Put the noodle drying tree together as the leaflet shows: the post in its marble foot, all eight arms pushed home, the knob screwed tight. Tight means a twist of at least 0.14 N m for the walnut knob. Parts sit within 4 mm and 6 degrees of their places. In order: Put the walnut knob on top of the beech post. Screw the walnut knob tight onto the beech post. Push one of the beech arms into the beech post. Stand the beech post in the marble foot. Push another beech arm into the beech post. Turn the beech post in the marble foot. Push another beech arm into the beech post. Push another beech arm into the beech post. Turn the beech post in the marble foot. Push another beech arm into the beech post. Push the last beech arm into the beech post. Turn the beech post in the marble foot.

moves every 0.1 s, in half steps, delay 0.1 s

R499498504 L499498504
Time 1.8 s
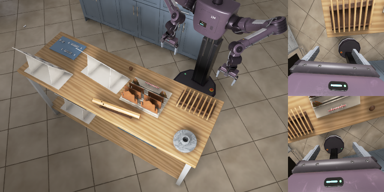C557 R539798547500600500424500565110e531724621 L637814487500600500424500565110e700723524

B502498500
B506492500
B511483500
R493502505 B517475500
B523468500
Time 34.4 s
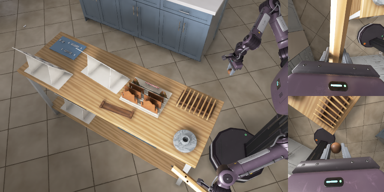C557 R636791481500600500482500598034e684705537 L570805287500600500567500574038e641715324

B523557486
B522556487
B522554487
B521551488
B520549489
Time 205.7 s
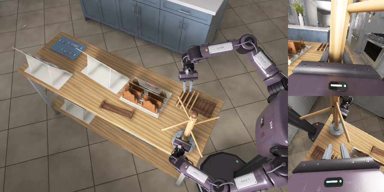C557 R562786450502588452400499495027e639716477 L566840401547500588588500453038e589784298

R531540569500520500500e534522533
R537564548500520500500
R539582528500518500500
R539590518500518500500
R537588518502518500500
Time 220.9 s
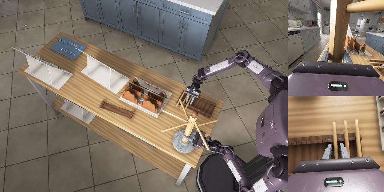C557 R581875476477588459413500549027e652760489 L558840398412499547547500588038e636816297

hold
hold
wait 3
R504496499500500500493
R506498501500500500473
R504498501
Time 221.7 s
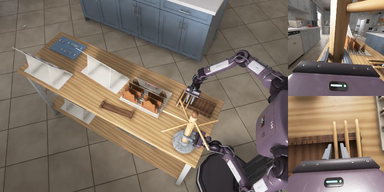C557 R581875477477588459413500549027e652760489 L559840398412499547547500588038e636816297

hold
hold
hold
hold
R502484498 L504502499500500498520
R502468498
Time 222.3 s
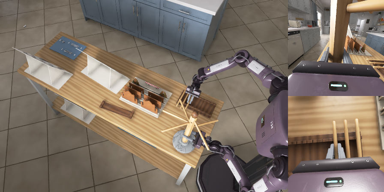C557 R581874477477588459413500549011e653759489 L558840398412500547547500588038e636816297

R502452498e510470510
R505442495
R504438491
R505442485
R504446478 L501498496
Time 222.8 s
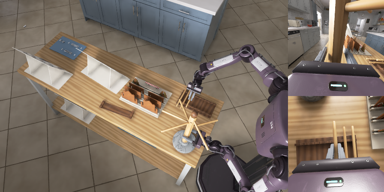C557 R582859475477588459413500549011e659751493 L559840398412500547547500588058e636816297

R503446474
R502448472 L500498498500508500500e485490491
R502450472 L502500500500516500500
R502450472502498500500 L502500500500524500500
R502448472 L504498503500530500500
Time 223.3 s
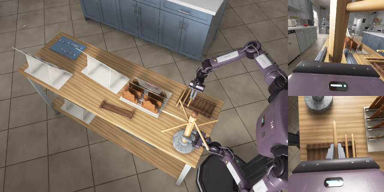C557 R582845469477588459413500549011e665745494 L559840399417500556556500583058e633813292

R500446469 L505498503500534500500
R501448464 L506500501500534500500
R500452461 L508500502500534500500
R500458459 L508498502500536500500
R501462455 L506498501500536500500
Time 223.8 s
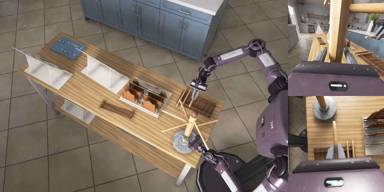C557 R581832459477588459413499549011e668742495 L560840400440500580580500560058e623806280

R505466454500498500500 L506498501500534500500
R503464452e490486498 L508498500500534500500e460472486
R502464451 L508498500500534500500
R502462451 L509498498500534500500
R503462452 L509498498500534500500
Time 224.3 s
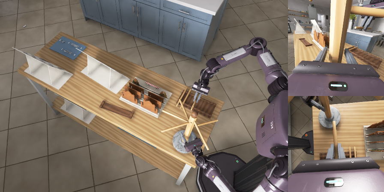C557 R582822446477588459412499548011e667739495 L562840401469501595595500531058e613798276

R503462452500498500500 L508498500500534500500
R503464452 L508498502500534500500
R503464452 L508498502500534500500
R504466450 L510500500500534500500
R498472447 L508498500500534500500
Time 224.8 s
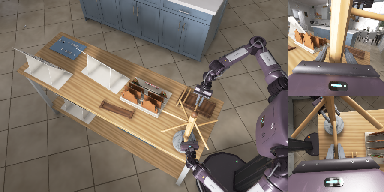C557 R582812433477589459412499547011e664737494 L564840401501500600600499499058e604793280

R490480447e460484488 L509498498500534500500
R485490452500498500500 L507498497500534502500
R484498458 L509500498500534502500
R486500467 L509498498500534500500
R491500476 L509496498500532500500
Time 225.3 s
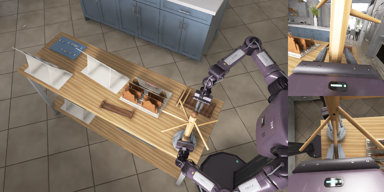C557 R578810421478589459412499547011e654735491 L565840401533500594594500467058e593787291

R496500487 L509498498500526500500
L506498499500520500500
hold
L504498499
hold
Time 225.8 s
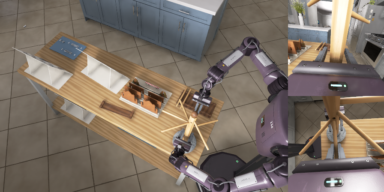C557 R577810420478589459412499547011e653735490 L566840401547500588588499453058e589784299

R503498496
hold
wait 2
R502500500
hold
hold
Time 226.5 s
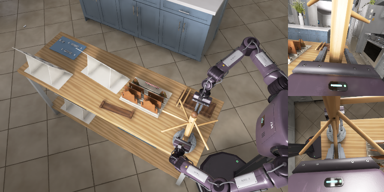C557 R577811420478589459412499547011e653735490 L566840401546500589589499454058e589784299

hold
R499500494 L504498499500502500490
R494500489 L506498501500502500460
R496500489 L504498501500500500460
L502498498500500500460
R502498498
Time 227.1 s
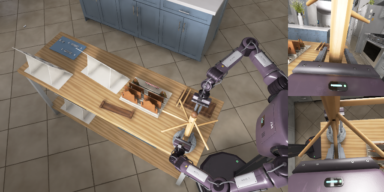C557 R576811418478589459411499547011e651735490 L567840401547500588588499453044e589784299

L502498498500500502460
L502498498500500500490
L502498498500500500490
L502498498500500500490
hold
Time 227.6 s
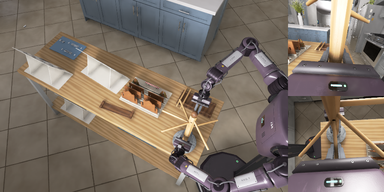C557 R576811418478589459412499547011e651735490 L567840401547500588588499453038e589784299

hold
hold
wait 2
R501498496
R499496494
R500498492
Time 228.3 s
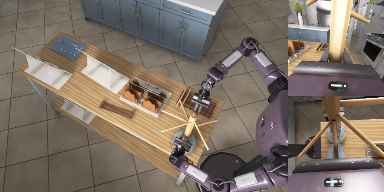C557 R576811418478589459412499547011e651735489 L567840401547500588588499453038e589784299

R500498492
R498498487
R499498485
hold
hold
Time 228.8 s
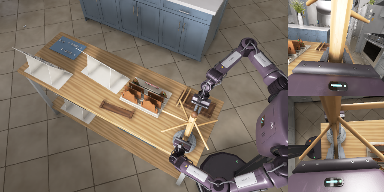C557 R575811416478589459412499547011e649735489 L567840401547500588588499453038e589784299

hold
hold
hold
R498500489
R494500480
R492498478
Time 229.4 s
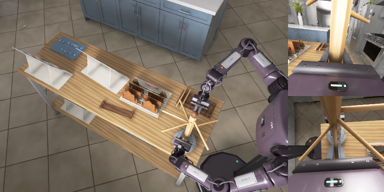C557 R574811414478589459412499547011e647735488 L567840401547500588588499453038e589784299

R494496480
R495496485
R496498487e484494489
R498498491
R500500492 L504498501
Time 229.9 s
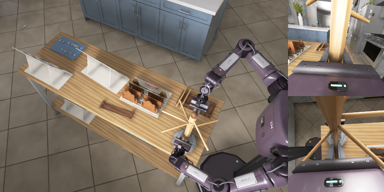C557 R572811410478589459412499547011e644734486 L566840400547500588588499453038e589785299

hold
hold
R502498498
R504498503500500500516
hold
hold
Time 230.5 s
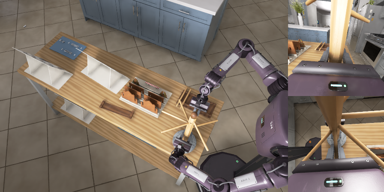C557 R572811411478589459412500547011e644734486 L566840401547500588588499453038e589784299

hold
R504498499
hold
hold
hold
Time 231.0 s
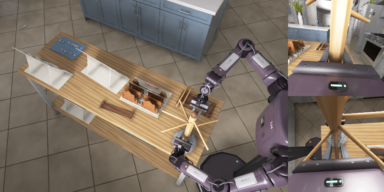C557 R572810410478589459412499547027e644734486 L566840401547501588588499453038e589784299

R503478505
R506456513
R520452534
R537462558
R546478576
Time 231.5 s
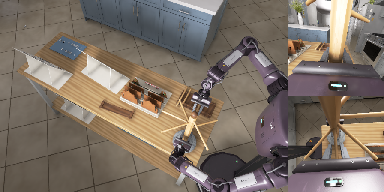C557 R576801418478589459412499547027e653732490 L566840401547501588588499453038e589784299

R547496583e573506525
R547506583
R548504579500502500500
R551502582
R552504586
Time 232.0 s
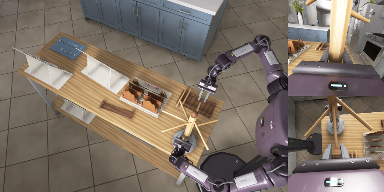C557 R589802442477588459412499548027e676737495 L566840401547501588588499453038e589785299

R537522581
R516546573 L502498498500498500500
R496566560500502498500 L500496498500494498500
R484576552 L500496498502490498500
R478580547e465500501 L500494498502486498500
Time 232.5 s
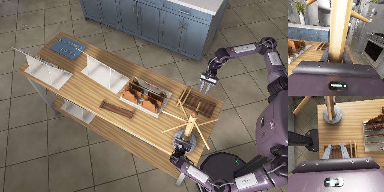C557 R592816461477588459412500548027e682741496 L566840401544501590590500456038e590785296

R476582548 L498494502500480500500
R476578548 L498492502500470500500
R476578548 L494492499500464500500
R475576546 L495492497500466500500
R477576546500502502500 L493490496502466500500e533514466
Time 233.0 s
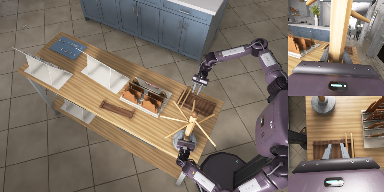C557 R585839476478588459412500548027e669744495 L566840402520502598598500480038e598790285

R476576548 L493490496502466500500
R474578548502502500500 L493488496502466500500
R473582531 L492488498502466500500
R475586511 L492486498502466500500
R480580490 L495486497504466501500
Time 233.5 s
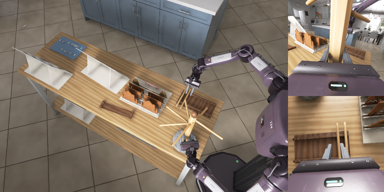C557 R577862486478588459413501549027e653754490 L563840402487502599599500513038e608795277

R483568472 L495486497504466501500
R487550471 L497486495504466501500
R492534478 L497486495504466501500
R496516487 L496486497504466501500
L496486497504466501500
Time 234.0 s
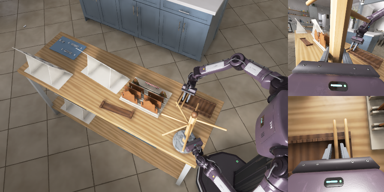C557 R574876481477588459413500549027e646763485 L561840401455502590590500545038e618801277

L498486498502466500500
R505496497 L499486496502466500500
L497486495502466500500e524528531
Re491498496 L497490493502466500500
L497490493502466500500
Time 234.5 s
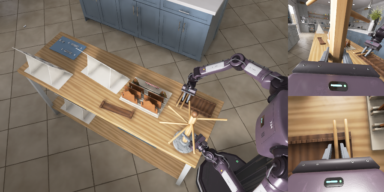C557 R574876481477588459413500549027e646763485 L560839400429502571571500571038e627809283

L497490493502466500500
L498490491502466500500
L500490492502468500500
L502490492502472502500
L503490495502480502500
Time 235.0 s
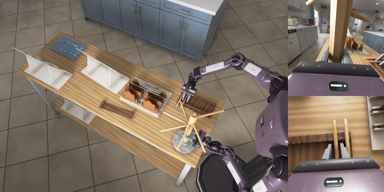C557 R574875481477588459413500549027e646763485 L559839398412502547547500588038e636816296

L503494496502494500500
L502500498502506500500
L503508496502508500500
L503514496
hold
